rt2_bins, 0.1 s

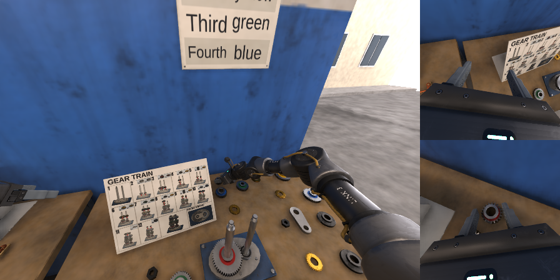R 743 -197 815, 54 45 -71, 64 -77 0, 52. L 509 412 1116, 59 -26 -77, -40 -92 0, 80. Base. Head -11 30. Camera 139 -18 1449, 85 -17 -50, -20 -98 0

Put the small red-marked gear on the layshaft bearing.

0 128 128 128 128 128 128 135 128 128 128 128 128 128 70 128 128 128 128 128
